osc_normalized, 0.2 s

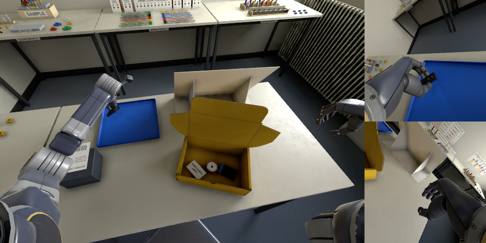R 410 -477 1051, 8 4 -100, 90 42 9, 32, tips 15 23 124, 21 70 125, 4 70 125, -12 71 122, -27 73 109. L 625 341 904, 0 0 -100, -62 -78 0, 17, tips 16 -32 123, 23 -64 125, 7 -64 125, -10 -41 57, -22 -41 51. Base. Head 0 52. Camera 109 -1 1460, 62 0 -79, 0 -100 0

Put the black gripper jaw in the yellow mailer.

[0.000, 0.000, 0.000, 0.000, 0.000, 0.000, 0.35, 0.000, 0.000, 0.000, 0.000, 0.000, 0.000, 0.000, 0.000, 0.000, 0.000, 0.000, 0.000, 0.000, 0.000, 0.000, -0.001, 0.004, 0.226, 0.000, 0.000, 0.000, 0.96, 0.000, 0.000, 0.000, 0.000, 0.000, 0.000, 0.000, 0.000, 0.000, 0.000, 0.000, 0.000, 0.000, 0.000, 0.000, 0.000, 0.000, 0.000, 0.000, 0.000]
